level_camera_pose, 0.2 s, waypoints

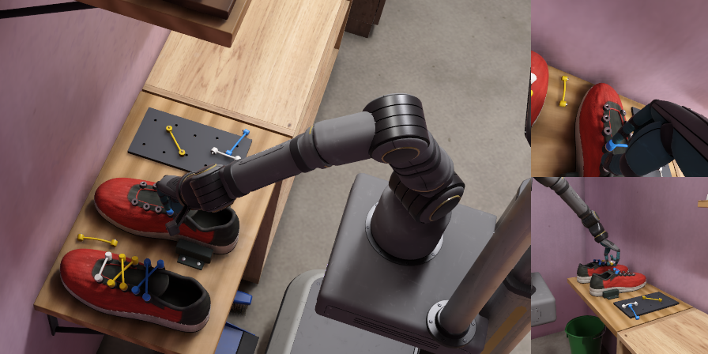R -17 1402 818, 4 100 -5, -61 7 79, 7, tips 13 26 104, 13 54 105, 6 37 62. Base. Camera 1515, 9 84 54, 99 -11 0
R496850454504600495439507579007t500500500i500500500m500500500 B500500500

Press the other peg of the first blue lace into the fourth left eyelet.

R496852455504600495439507579007i500498500m500499500
